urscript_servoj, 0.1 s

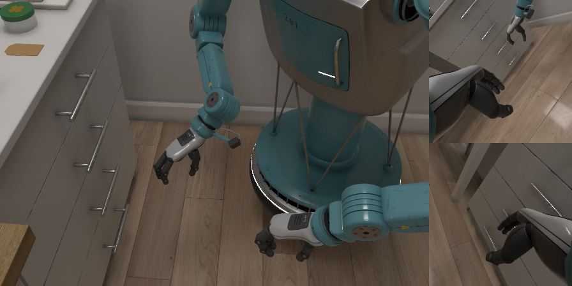R joints 26 25 -58 104 -33 -73 85, 466 -139 382, 14 -4 -99, 95 -26 14, 60, tips 15 9 124, 21 84 125, 4 85 126. L joints 68 70 -81 117 66 -30 -14, 478 233 495, 0 0 -100, -49 87 0, 41, tips 15 -19 124, 21 -74 125, 4 -75 125. Torso joints 21. Camera 861 479 1227, -45 -54 -71, -76 65 -1
servoj([0.4495, 0.4410, -1.0141, 1.8067, -0.5830, -1.2718, 1.4822]) # right
rq_move(95) # right
set_thumb([0.015, 0.009, 0.124]) # right
set_index([0.021, 0.084, 0.125]) # right
set_middle([0.004, 0.085, 0.126]) # right
servoj([1.1917, 1.2172, -1.4075, 2.0365, 1.1592, -0.5188, -0.2496]) # left
rq_move(147) # left
set_thumb([0.015, -0.019, 0.124]) # left
set_index([0.021, -0.074, 0.125]) # left
set_middle([0.004, -0.075, 0.125]) # left
set_torso([0.021])

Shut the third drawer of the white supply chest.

halt
